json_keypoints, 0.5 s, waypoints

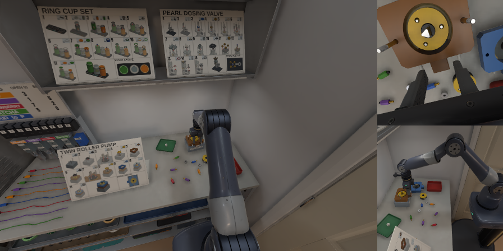R 650 -61 114, -1 0 -100, 10 -100 0, 43. Base. Camera 26 136 774, 77 -16 -62, -20 -98 0
{"arm": {"points": [650.8, -61.1, 234.0, 646.7, -29.1, 114.2, 652.8, -92.2, 113.9]}, "base": [0.0, 0.0, 0.000]}

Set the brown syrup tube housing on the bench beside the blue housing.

{"arm": {"points": [650.5, -61.2, 201.3, 646.7, -31.7, 81.4, 652.3, -89.8, 81.2]}, "base": [0.0, -0.1, 0.000]}
